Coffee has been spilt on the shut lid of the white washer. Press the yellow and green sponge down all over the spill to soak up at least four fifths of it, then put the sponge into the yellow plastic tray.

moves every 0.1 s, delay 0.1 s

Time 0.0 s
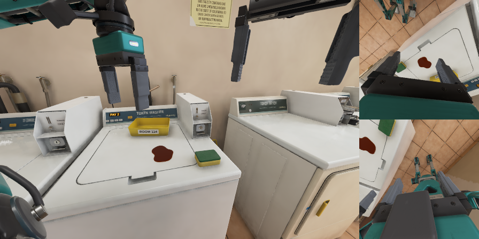C521 R535501296500600500583500444094e575481244 L470516319500600500417500556094e406486294

hold
L501501500500499500500
L502502501499497500500
L504504503499495499500
L506506504498492498500
L508508505497489498500
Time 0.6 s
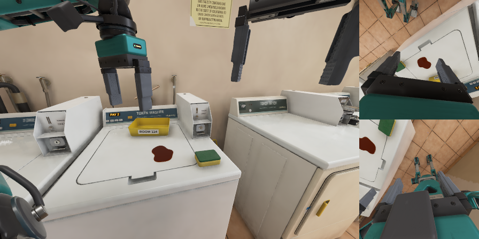C521 R535501296500600500583500444094e575481244 L472517320501600498413502549094e406486295

L510510507497487498500
L512511508497485498500
L513512508496483497500
L513512508496483497500
L513512508496483497500
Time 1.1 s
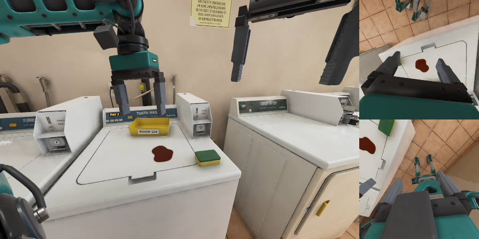C521 R535501296500600500583500444094e575481244 L479524324508599491402509518094e410484297

L514513508496483497500
L514513509496483497500
L514513508496483497500
L513513508496483497500
L513513508497484497500
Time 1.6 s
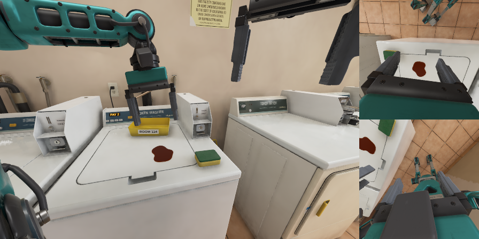C521 R535501295500600500583500444094e575481244 L486531329516598488402514487094e414483300

L514512509497484497500
L514512509496483497500
L513512509496483497500
L512513509496483497500
L512512509496483497500
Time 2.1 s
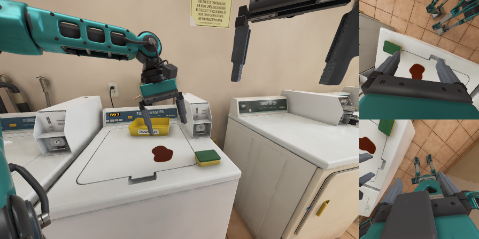C521 R535501296500600500583500444094e575481244 L494538334525596487412517455094e417482302

L513511509496483497500e503504508
L513512509496483497500
L513513509496484497500
L514512509497484497500
L514512509497483497500e505502506
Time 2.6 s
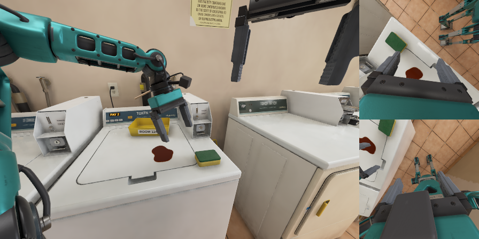C521 R535501295500600500583500444094e575481244 L501545339534593489432517429094e421483306

L513512509496483497500e503506509
L512512510496483497500
L513512510496483497500e505504507
L513512509496483497500e504506509
L513512510496483497500
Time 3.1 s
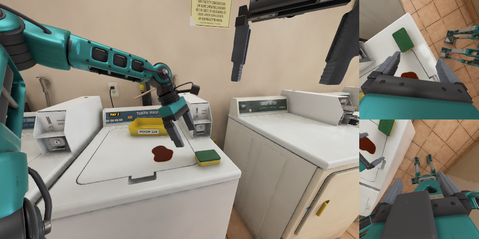C521 R535501296500600500583500444094e575481244 L509552344542590495463512408094e424485311

L513512510497483497500e508502507
L513512511497483497500e506505508
L512512511496483497500e506506509
L512512511496483497500e507506509
L512512510496484497500e508505508
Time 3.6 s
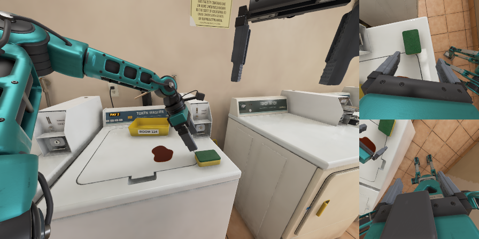C521 R535501296500600500583500444094e575481244 L516559350547588502493506400094e429488315

L512511510497485497500e508504508
L511510509497486498500e507505507
L509508506497489498500e506505506
L506506504498492498500e503504504
L503504503499494499500e501503503
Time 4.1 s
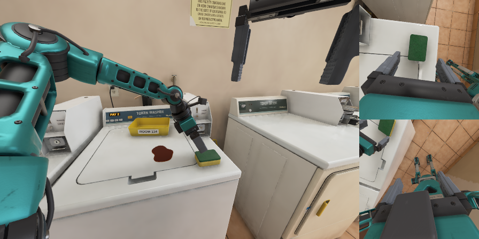C521 R535501296500600500583500444094e575481244 L521564354549587509516500401094e432490319

L502502501
L501500500500499500500
L500500500
hold
hold
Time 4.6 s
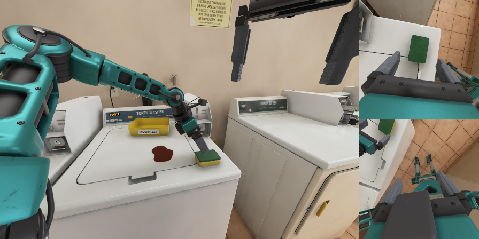C521 R535501296500600500583500444094e575481244 L522564354549587510519500402094e433490319

L501502500
L504505501
L506509502e504506506
L507513502e504511509
L508517502
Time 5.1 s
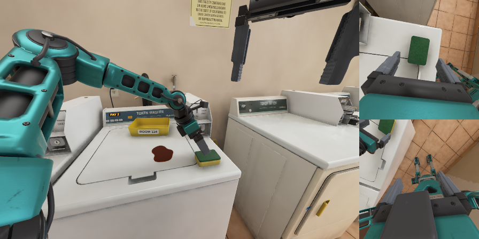C521 R535501296500600500583500444094e575481244 L524568355549587510519500402094e435493322

L510519502
L511519503
L511519503
L510519503
L509518502
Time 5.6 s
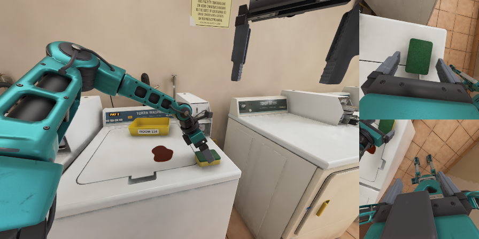C521 R535501296500600500583500444094e575481244 L530579356549587510519500402094e443496326

L507515501
L505510501e504508506
L503505501
hold
hold
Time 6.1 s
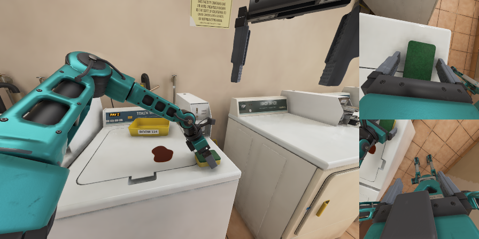C521 R535502295500600500583500444094e575481244 L533584356549587510519500402094e446500328

L500500500500500500493
L500501500
hold
L500501499500500500493
hold
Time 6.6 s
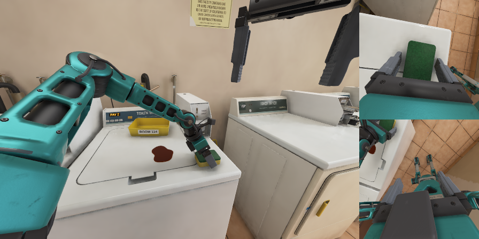C521 R535501296500600500583500444094e575481244 L533584356549587510519500402082e446500328

L500500500500500500493
hold
L500500500500500500493
L500500500
L500500500500500500493
